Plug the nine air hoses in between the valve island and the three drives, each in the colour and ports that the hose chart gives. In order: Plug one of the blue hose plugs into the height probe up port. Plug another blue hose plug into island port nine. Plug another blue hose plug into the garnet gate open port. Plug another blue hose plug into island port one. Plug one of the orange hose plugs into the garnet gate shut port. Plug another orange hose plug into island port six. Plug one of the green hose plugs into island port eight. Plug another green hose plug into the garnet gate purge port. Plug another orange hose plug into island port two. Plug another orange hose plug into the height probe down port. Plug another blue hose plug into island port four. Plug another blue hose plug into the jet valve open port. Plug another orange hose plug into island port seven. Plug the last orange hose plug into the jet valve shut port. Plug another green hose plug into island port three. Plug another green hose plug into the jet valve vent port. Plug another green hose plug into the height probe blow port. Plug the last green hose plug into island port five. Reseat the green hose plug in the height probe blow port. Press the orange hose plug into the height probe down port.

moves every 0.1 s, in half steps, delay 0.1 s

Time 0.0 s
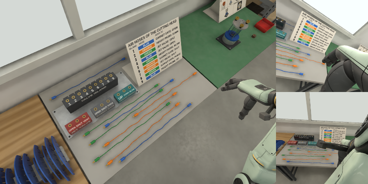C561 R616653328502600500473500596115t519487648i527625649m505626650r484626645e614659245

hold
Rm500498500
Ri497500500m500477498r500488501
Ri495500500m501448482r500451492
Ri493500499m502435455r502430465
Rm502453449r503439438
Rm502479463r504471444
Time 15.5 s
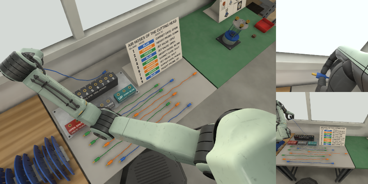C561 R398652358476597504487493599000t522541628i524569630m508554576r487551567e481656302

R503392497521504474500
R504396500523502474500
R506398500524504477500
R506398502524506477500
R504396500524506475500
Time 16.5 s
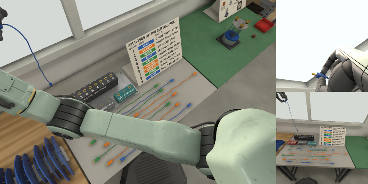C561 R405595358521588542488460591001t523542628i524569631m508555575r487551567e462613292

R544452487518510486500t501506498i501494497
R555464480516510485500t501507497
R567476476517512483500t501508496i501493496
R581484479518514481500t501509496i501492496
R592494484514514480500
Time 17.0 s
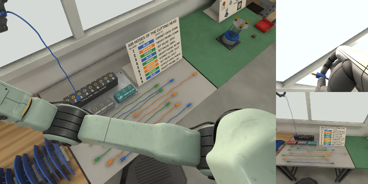C561 R422581354539575554490445583001t523541628i524569630m508555575r487551567e462620286

R576500491509510482500
R537502497
R508502501501504496500
Rt501507497i501493497
Rt501504498i501496498
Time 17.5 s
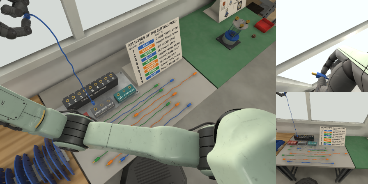C561 R435580352549567556490441580001t522541628i524569630m508555575r487551567e463627286

Rt501503499
Ri501497498m500499501
R511498500499500497500r500500501
R549500501499502487500
R588502506498504478500
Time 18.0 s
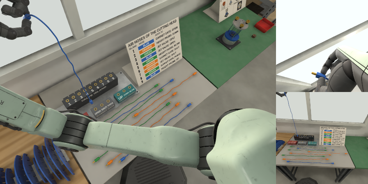C561 R436580352550567555490442580002t523541629i525569630m508554576r487551567e464627286

R605504510497504475500t500505498i500496498
R608506513495504474500t500506498i500495498
R603508516496504477500t500507497i501494498r500500499
R598510518498504482500i501494497
R599510521501506485500t501508496i501493496
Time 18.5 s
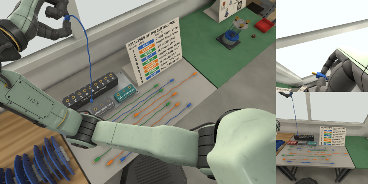C561 R466582355566555552479448583001t522541629i524569631m508554576r487551568e470642292

R602510524503506486500t501509496i501492496m500501499
R603512528504506489500
R600514530505510493500
R599514527504514495500
R597514526504516495500
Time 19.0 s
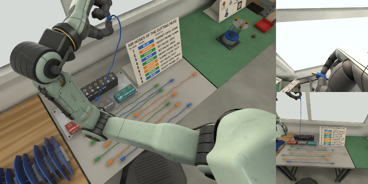C561 R494585362574547548480447582001t522541628i524569630m508555575r487551567e480654302

R598514524501520496500
R600514523499524497500
R602518524495526496500
R603520527493526495500
R601520528489524496500
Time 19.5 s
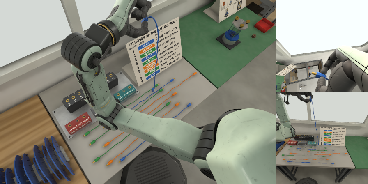C561 R520589368583545534493448585001t522541628i524568630m508555575r487551567e489659313

R601518528483524494500
R601518528481524493500
R600518530481520493500
R597518531483516494500
R596518530488512493500
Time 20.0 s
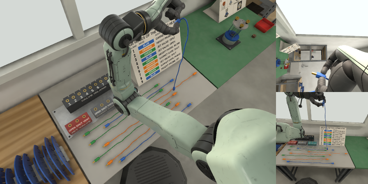C561 R548594375590543508511461592001t522541628i524568630m508555575r487551567e505661330

R598518529494508493500
R602520530498504495500
R604522529498502493500
R603524528
R601526528500498496500
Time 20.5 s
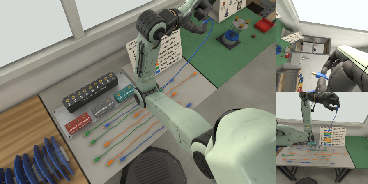C561 R580600383593537497516467593001t522541628i524568630m508555575r487551567e532668340

R597528526500498494500
R591530526500500494500
R585532524500500496500
R573534521498498499500
R560536516496498499500
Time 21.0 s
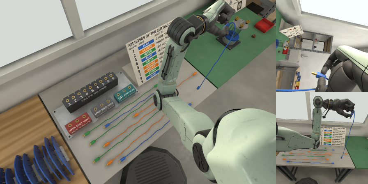C561 R603607389594533496516468593001t522541628i524568630m508555575r487551567e550675339

R538538512496498500500
R520536510496498500500
R509522505t501507497i501494497
Rt501505498i501496499
Rt501504498i501497499
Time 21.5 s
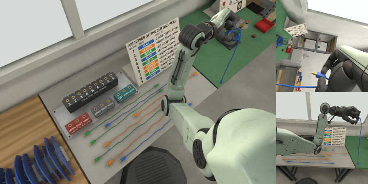C561 R613616392594533495515471595001t522541628i524568630m508555575r487551567e558680334

Rm500499501r500500501
hold
R498500499t500504498
R494514500497500501500
R486532497493500502500
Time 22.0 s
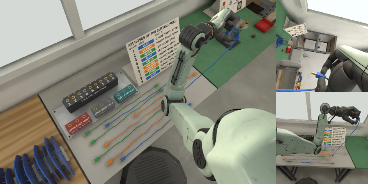C561 R613617392594533495515471595001t523541628i525569631m508554576r487551568e558681333

R472542496490500503500
R457546494488500504500
R440546490485498505500
R422546485485496507500t500505498i500495498
R410546483485492507500t501506497i501495497
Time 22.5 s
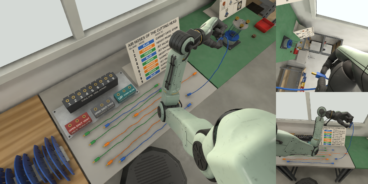C561 R604628391593535493515481597001t522541628i525569631m508554576r487551568e553685327

R406546483488488504500t501507497i501494497r500500499
R405544481492484503500t501508497i501493497
R405542479497482503500t501508496i501492496
R405542481499478502500t501509496m500501499
R404544483499476502500
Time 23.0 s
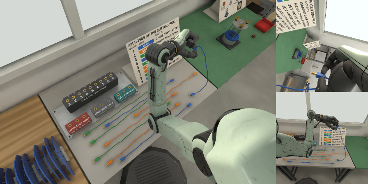C561 R578640386593538502502490600001t522541628i524569631m508554576r487551567e542691315

R402546482499476502500
R402546482499476502500
R406546483500476500500
R408550484500476500500
R411554481499476502500
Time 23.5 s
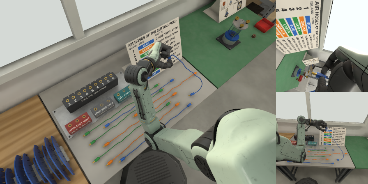C561 R551653382590538523479490597001t522542628i524569631m508555575r487551567e539697298

R413556480499476502500
R416558479499476502500
R416560479499476502500
R415560481500476500500
R415564481500474500500
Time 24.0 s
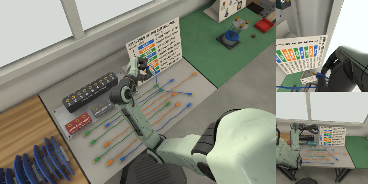C561 R526668377582538543458490590001t522542628i524569630m508555575r487551567e543701284

R417568481499474502500
R420570485499476502500
R424570486499476502500
R428572487499476502500
R439574492499478502500
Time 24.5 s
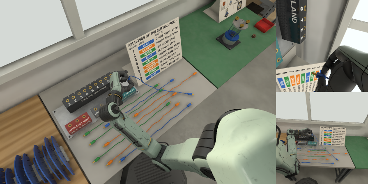C561 R503687373571538560438491578001t522542628i524569630m508555575r487551567e549703276

R451574494497482501500
R466570493497486501500
R479564494499488502500
R489552496t501507497
R496540499500496500500i501494497
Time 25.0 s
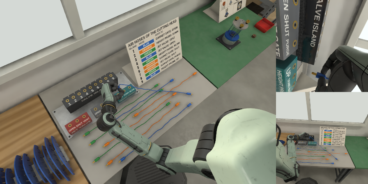C561 R491708371560538570427491568001t522542628i524569630m508555575r487551567e554703272

R497534501t501506498
R499530502499498502500t501503499i501497499
R500520500499498502500m500499501
R500506500t501504498r500500501
hold
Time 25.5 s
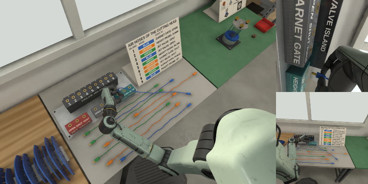C561 R490715371559538571426491567002t522541629i525569631m508554576r487551567e556703272

hold
R500508500505500491500
R498518499512500485500t501506497i500495497
R498518499
R498512499503500497500t501507497i501493497
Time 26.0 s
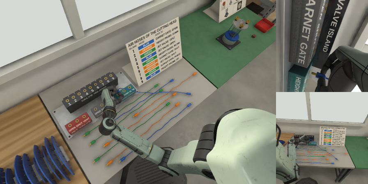C561 R490717371561532573425492566001t523541629i525569631m508554576r487551568e556703272

R500510500t501506497i501495497m500501499r500500499
R500510500
R501512503
R501512503i501494497
Rt501507497i501493497
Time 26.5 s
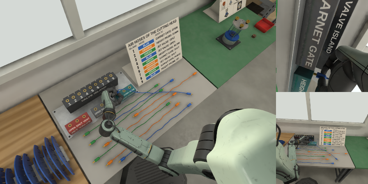C561 R490719371561530573425492566001t522541628i524569630m508555575r487551567e556703272

R500504500t502509496i502492496
R500504500t502510496i502490496
Rt503511495i502489495
Rt502509496i501491496
R502502501t501503499i501497499
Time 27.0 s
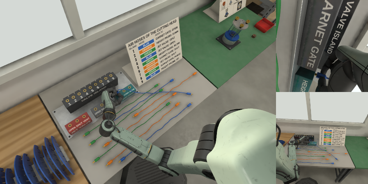C561 R490720371561530573425492566000t522542628i525568630m508555575r487551567e555703272

R502500501t500499500i500501500
R501494503
R501488503t500499499i500501499
R501480503t500499499i500501499
R501480503t500497500i500503500
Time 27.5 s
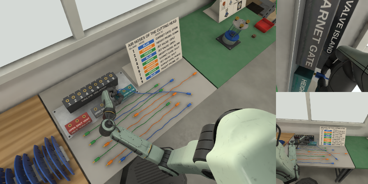C561 R490719371561530573425492566003t522540628i525570630m508555575r487551567e556703272

R503480503t500497500i500504500
R503482503m500500501r500500501
Rt500500501i499502500m500499506r500498506
Rm500498509
R500500500m500498509r500499506
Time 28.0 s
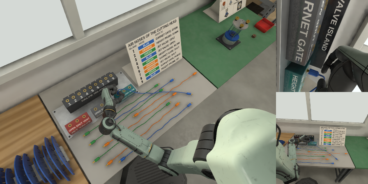C561 R490714372561530573425492566008t522537628i524574630m508554579r487550571e555703272

Rm500500507r500499507
Rt500502500i500499501m500500506r500499507
Rt500505500i500496501
R503500499
R503502499i501495500
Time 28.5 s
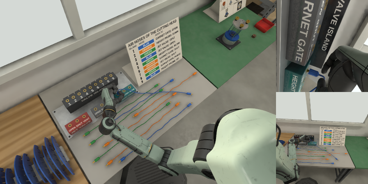C561 R490714372561530573425492566004t522539629i524573631m508552589r487548580e555703272

Rt501503500i501496500
R500502500
R500502500t500499499i500499499
R500504500t500502498i500496498m500500498r500500498
R501504498t499500500i500499500m499500500r500500499
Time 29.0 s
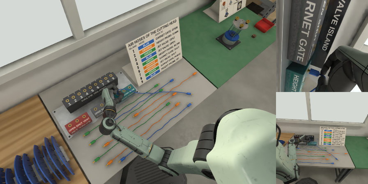C561 R491715372561530573425492566000t522544629i525568631m508552590r487548580e556703272

R499506497t500501500i500499500
R499510497t501504499i501496498m500500498r500500498
R500514500t501503499i501496498m501500496r500500496
R502520501t501503499
R504522501m500500496r500500497
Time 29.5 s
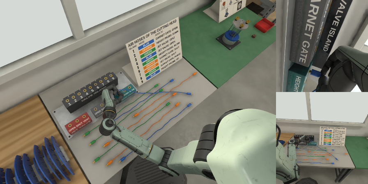C561 R490716372561530573425491566000t522545628i525567630m508552586r487549576e556703272

R504520501t501503499m500500496r500500497
R502516501m500500496r500500497
R502514501m500500496r500501497
R502506501m500500496r500501497
R500496500r500501497
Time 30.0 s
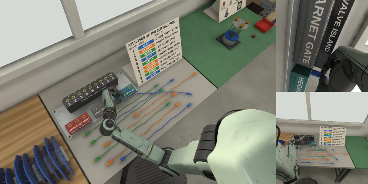C561 R491717372561530573425491566000t521545628i525567630m508552581r487549572e556703272

R500496500m500501497r500501497
hold
Rt501501499i500498499m500501500r500501500
Ri500498500m500500503r500500502
Rt500501500r500500503
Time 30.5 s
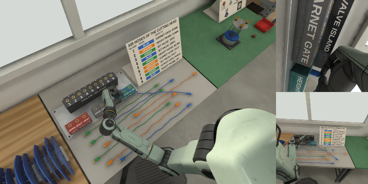C561 R491717372561530573425492566000t522545628i525566630m508553577r487550568e556703272

R501496498t500498500i500502500m500499504r500499504
R501492498t500494500i499508500m500500502r500499506
R497478492t500490501i498512500m500499509r500498508
R492462486499502502500m500500507r500499506
R502444488499508502500t500495500m500500507
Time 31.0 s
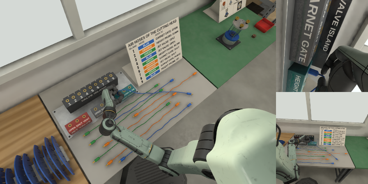C561 R490714371561530573425492566004t522540628i524573630m508553583r487549576e556703272

R521438495499512502500r500500501
R554452510499516504500r500500501
R585474519498518506500
R598494512498520506500
R601508500498522506500
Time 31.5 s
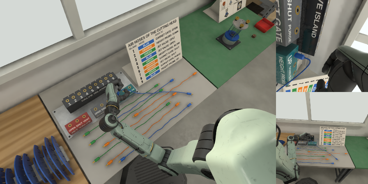C561 R504702371569534564435490575011t522535628i523578631m508553590r487548580e559704270

R600516495498522506500
R601518498498522506500
R601518504498524506500
R598518512498526506500
R598518518498526506500
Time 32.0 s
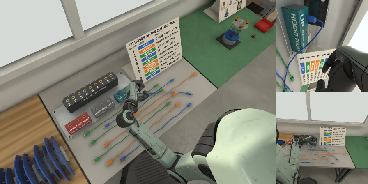C561 R530706371577540549451489587011t522535628i523578631m508553590r487548580e567703264

R598516523498526506500
R598514524498526506500
R594514527498526506500
R596514530497526507500
R597512531497524507500
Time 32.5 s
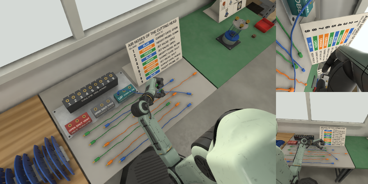C561 R558710376584546527475489596011t522535628i523578631m508553590r487548580e566703262

R598512529500524506500
R600514523500522506500
R602516520498520506500
R603518516499520504500
R595524504499518504500
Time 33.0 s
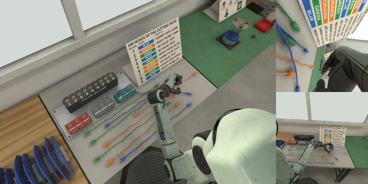C561 R585715382585553507498491600011t522535628i523578631m508553590r487548580e562704267

R584528493499514504500
R564540490499512502500
R542552490501510503500
R521552495
R507542498
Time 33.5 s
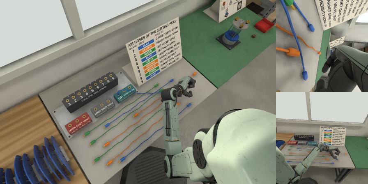C561 R606724380583556494512492599011t522535628i523578631m508553590r487548580e561704268

R500524500
R497508501500500500500
hold
R500500500
R500502500t500501500i500498500
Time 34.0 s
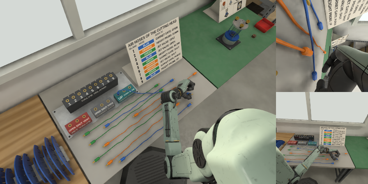C561 R606730380583556494513492599011t522535628i523578631m508553590r487548580e561704267

R502512501i500498499m500500499r500500499
R503524499500498500500t500505499i501495498m500500497r500500497
R503528499t500500501i500499500m499500500r499500500
R503524499t500502499i500497499m500500499r500500499
R501512498t500499501i500502501m500500502r500500502
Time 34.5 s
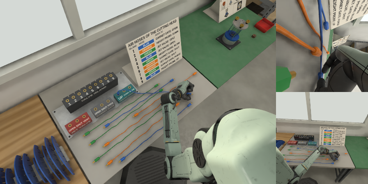C561 R607735380583556495512492599007t522537628i524575630m508552588r486548579e561704266

hold
R500504500
Rt502498501
Rt502500501i500499500
Rt501504501i500495500
hold
Ri500495500
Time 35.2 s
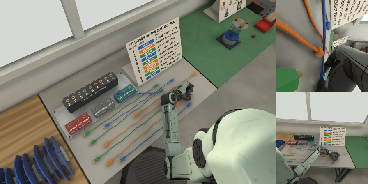C561 R607736380583556495512492599006t521538628i524575630m508552590r487548580e561704266

Rt502502500i501495500
Rt502502500
R501506498t501499499i500499499
Rt501502498i500497498m500500498r500500498
R501508498498500499500t502504497i501494496m500499496r500500496
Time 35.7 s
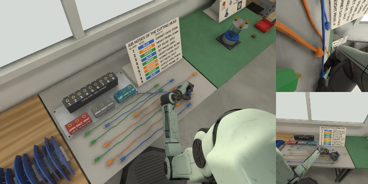C561 R607736380583556495512492599002t521541629i524571631m508552590r487548580e561704266

Rt502505498
Rt501506498i501492497m500500496r500500496
Rt501505499i501493498m500500496r500500497
Rm500500496r500500497
Rm500500496r500501497
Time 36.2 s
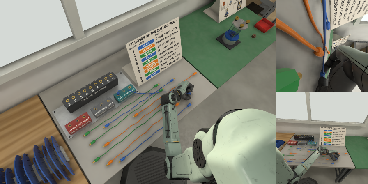C561 R607736380583556495512492599000t521542628i524570630m508552583r487549574e561704266

R501502496t501506498i501492497m500500496r500501497
R501496496
R501486498m500500497r500501497
R501476498t501505498i501494497m500501497r500501497
R501468498t501503499i501496498
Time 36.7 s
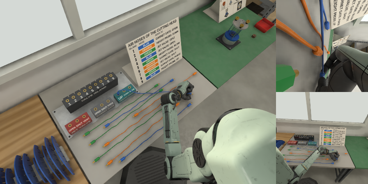C561 R607735380583556495512492599000t521542628i524570631m508552579r487550570e561704266

R500464500t501502499i501497498m500501499r500501499
R499476502m500501501r500501501
R500492500r500500501
Ri500497499m500500502
hold
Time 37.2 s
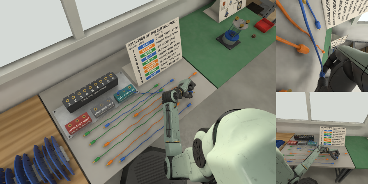C561 R607728380583556495512492599002t522541628i525570630m508554577r487551569e561704267

R498496499t500503499r500500501
R493478495499500502500i501496498
R485462488499498504500t500504499m500500499r500500499
R459464472498496512500
R434472460495494518500
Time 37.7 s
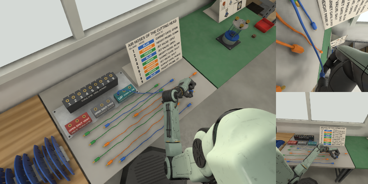C561 R605724378582557495511493599001t521541628i525570630m508553578r487551570e561704266

R417474466493490523500t501505498i501495497m500501499r500501499
R406472481492490527500t501506498i501494497m500501499
R403474497490490531500t501507497i501493496
R401474507490488532500t501508497i501492496m500500499
R402474510489486534500i501491496
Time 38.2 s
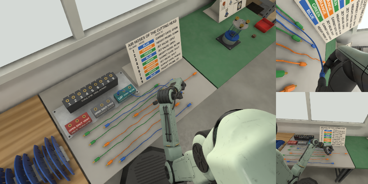C561 R579716372565576499501501600001t521541628i524570630m508554577r487552568e562704267

R403474512488486536500
R407474514488488536500
R411476515491488535500
R413476514491486535500
R414476512488486536500
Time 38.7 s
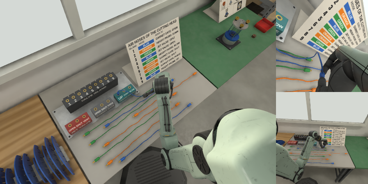C561 R554710375542591498488507599001t521541629i524569631m508554576r487552568e558703279

R415476515490486537500
R415476515490486537500
R416476513490488537500
R416474513491488535500
R411474513491486535500
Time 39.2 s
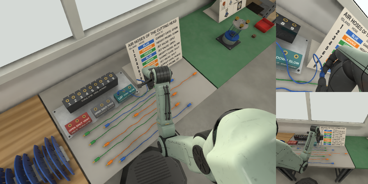C561 R527703378508599492470510595001t521541629i524569631m508554576r487552568e554700295

R409476514490486537500
R406476522490486537500
R403478529490488537500
R399484534491488535500
R400492537492488533500
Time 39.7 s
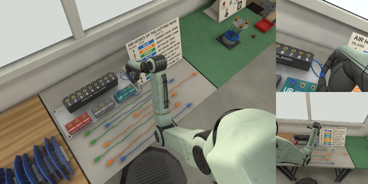C561 R499697383478596482455506589001t521541629i524569631m508554576r487552568e549696307

R410502545493490529500
R423514550494492528500
R439528547495494524500
R455540539497496518500
R475546520498498510500
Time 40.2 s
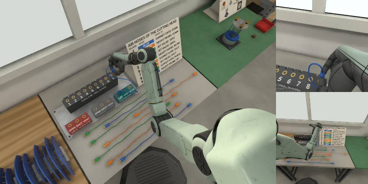C561 R478699393460588473446501584001t521541628i524569631m508554576r487552568e546692314

R491542507500500506500
R497526501
hold
Rt501507497i501492496r500500499
Rt501504498i501495497
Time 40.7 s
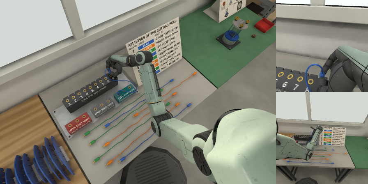C561 R475707396456585471445499583001t521541628i524569631m508554576r487552568e546692314

Rt501503499i501496498
R503502499t501505498i501495497r500500501
R504508500502500501500i501494497
R504512500504500501500
R503512499
